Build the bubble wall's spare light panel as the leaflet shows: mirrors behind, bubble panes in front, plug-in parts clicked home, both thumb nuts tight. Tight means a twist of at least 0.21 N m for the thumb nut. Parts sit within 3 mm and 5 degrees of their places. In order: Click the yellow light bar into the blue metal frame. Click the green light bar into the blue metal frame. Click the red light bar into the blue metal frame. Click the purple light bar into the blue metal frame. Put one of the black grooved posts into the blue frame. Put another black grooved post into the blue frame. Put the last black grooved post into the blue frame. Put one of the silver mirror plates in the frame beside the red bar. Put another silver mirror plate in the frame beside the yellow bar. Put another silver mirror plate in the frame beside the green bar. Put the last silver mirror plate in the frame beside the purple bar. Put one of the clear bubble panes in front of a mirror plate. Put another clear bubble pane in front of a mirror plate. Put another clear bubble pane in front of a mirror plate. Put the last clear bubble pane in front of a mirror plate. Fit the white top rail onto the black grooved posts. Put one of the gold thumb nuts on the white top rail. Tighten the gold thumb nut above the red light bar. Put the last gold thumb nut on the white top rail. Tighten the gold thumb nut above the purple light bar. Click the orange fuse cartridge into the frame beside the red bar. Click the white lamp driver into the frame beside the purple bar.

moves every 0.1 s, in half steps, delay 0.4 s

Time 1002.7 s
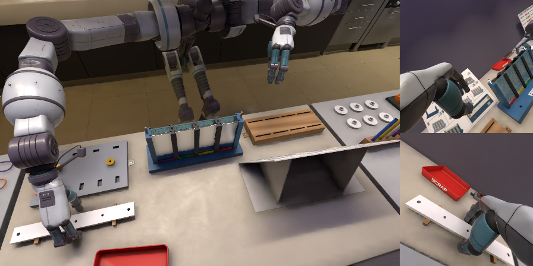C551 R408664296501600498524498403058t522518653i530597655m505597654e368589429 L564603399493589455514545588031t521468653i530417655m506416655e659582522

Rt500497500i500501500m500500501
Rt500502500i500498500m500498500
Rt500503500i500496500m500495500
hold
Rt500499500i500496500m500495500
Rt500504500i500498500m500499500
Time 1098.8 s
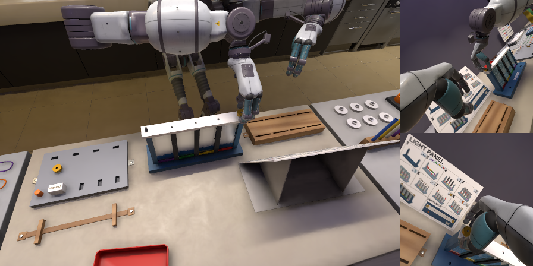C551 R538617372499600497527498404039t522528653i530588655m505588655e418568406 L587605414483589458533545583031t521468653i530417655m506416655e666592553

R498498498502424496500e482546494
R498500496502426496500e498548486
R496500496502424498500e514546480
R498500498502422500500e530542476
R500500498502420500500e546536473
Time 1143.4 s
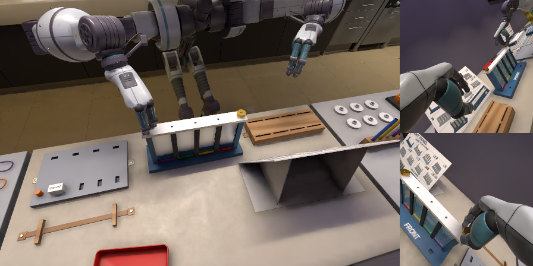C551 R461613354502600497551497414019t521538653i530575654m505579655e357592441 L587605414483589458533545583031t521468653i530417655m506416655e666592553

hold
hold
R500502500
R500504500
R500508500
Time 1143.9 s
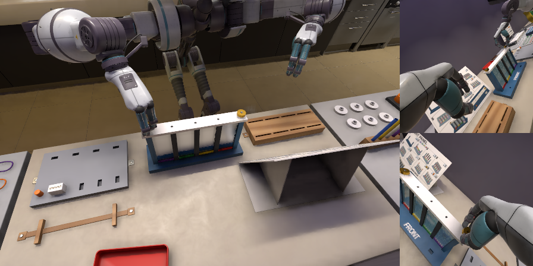C551 R461613353502600497551497414019t521538653i530575654m505579655e357592441 L587605414483589458533545583031t521468653i530417655m506416655e666592553

R500508502
R500508502
R500506500
hold
R500502500
hold
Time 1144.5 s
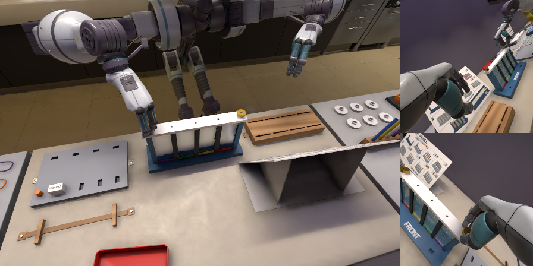C551 R461615354502600497551497414019t521538653i530575654m505579655e356593441 L587605414483589458533545583031t521468653i530417655m506416655e666592553

hold
R500502500500510500500
R502502498500520500500
R502502498500534500500
R502502500500546500500
R502504498500554502500
R502504498502562502500
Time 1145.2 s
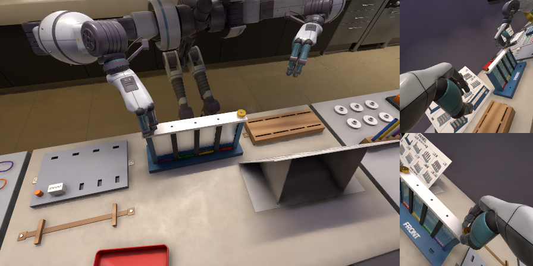C551 R462616354502600497547496412019t521538653i530575654m505579655e357592441 L587605414483589458533545583031t521468653i530417655m506416655e666592553

R500502498500566500500t502514496i499493498e536472466
R500502498500566502500
R500504498500566502500
R500504498500566502500
R498502498502566502500
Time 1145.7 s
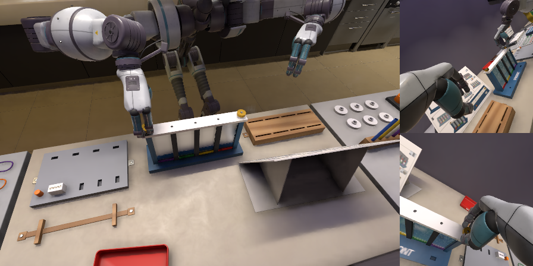C551 R462616353501600497501497400019t520538653i530574654m505580655e363586435 L587605414483589458533545583031t521468653i530417655m506416655e666592553

R498504498502566502500
R498504498502566502500e562438473
R498502498502566502500e566418485
R498502500502566502500e572412491
R498504500502566502500e576412495
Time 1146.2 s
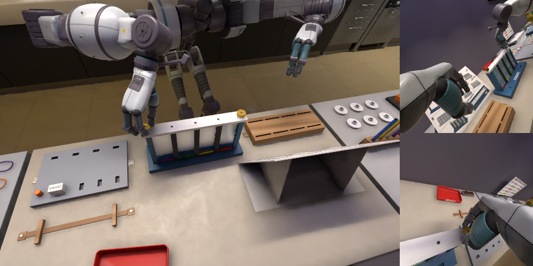C551 R462616352500600497443498418019t522538653i530575654m505579655e376576426 L587605414483589458533545583031t521468653i530417655m506416655e666592553

R498504500502566502500e580414497
R498504500500566502500e582418499
R498502502500566502500e576438497
R498502502502564502500e570456495
R498502502502556500500e560468495
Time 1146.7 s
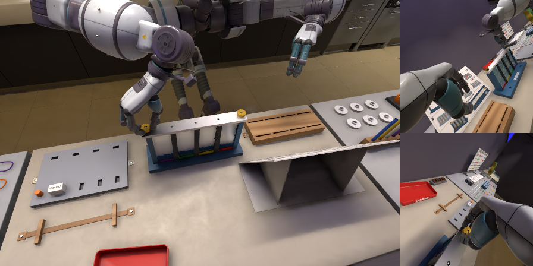C551 R461616351498600499406498466018t522538653i530575654m505579655e395553424 L587605414483589458533545583031t521468653i530417655m506416655e666592552

R498502502502548500500t498514496i499492497m501492497
R500502502502536500500
R500502502502524502500
R502502502500514500500
R502502502500506500500
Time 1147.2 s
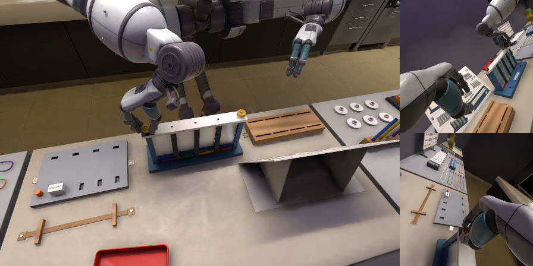C551 R460616351497600500402497518018t523538653i530575654m505579654e409543424 L587605414483589458533545583031t521468653i530417655m506416655e666592552

hold
hold
hold
Rt500507498i500496499m500496499
Rt501500500i500499500m500499500
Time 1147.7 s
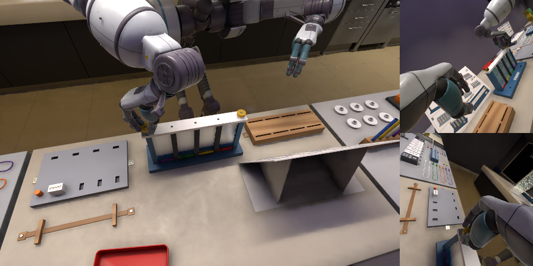C551 R460616351497600501407497538019t522538653i530575654m506579654e413542422 L587605414483589458534545583031t521468653i530417655m506416655e666592552

Rt500499500i500501500m500501500
hold
Rt499500500i500501500m500501500
Rt499499500i500501500m500501500
Rt499495500i500505500m500505500
Rt499490500i500512500m500509500
Rt500492500i500514500m500507500
Rt500496500i500507500
Ri500501500
hold
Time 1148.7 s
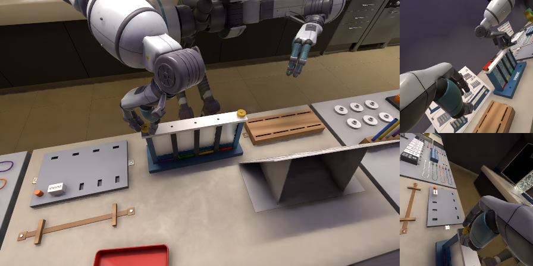C551 R460616351497600501407497538029t521533653i530580654m506584655e413543422 L587605414483589458533545583031t521468653i530417655m506416655e666592553

R500500500500492500500t500501500
R502502502500480500500
R502502504500460500500
R502500502500440500500
R500500502500424500500
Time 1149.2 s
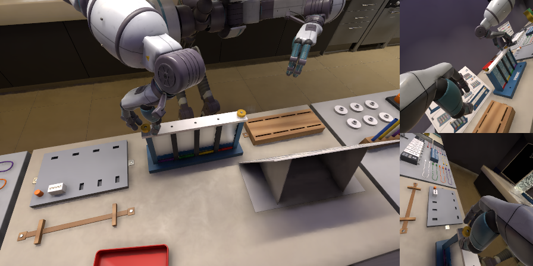C551 R460616351497600501407497538042t521526653i530589654m505589655e413543422 L587605414483589458533545583031t521468653i530417655m506416655e666592552

R500500504498414498500
R502498504498408498500e411520537
R502498502498404500500
R500500502498404498500
R500500504500406498500
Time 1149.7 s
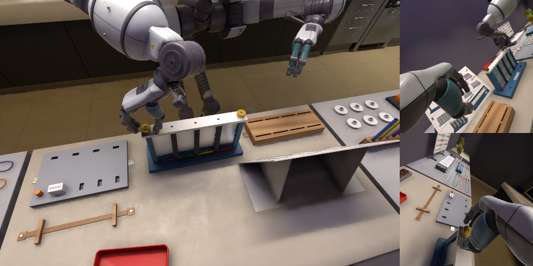C551 R461616352497600501400497494041t521527653i530589654m506589655e406541426 L587605414483589458533545583031t521468653i530417655m506416655e666592553

R500500504500406498500
R498500504498404498500
R496502504498406496500
R498502502500410496500
R498502502500414496500e442590521
